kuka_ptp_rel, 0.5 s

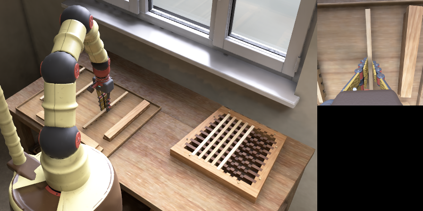R joints -30 30 39 82 0 29 31, 530 287 39, 0 0 -100, -2 -100 0, 13. Torso joints 259. Base. Camera -485 -761 1388, 59 43 -68, 58 -81 0

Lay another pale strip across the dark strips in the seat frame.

PTP_REL {A1 -0.05, A2 -0.77, A3 -0.16, A4 0.44, A5 0.00, A6 0.47, A7 0.05}
GRIP(8.8)
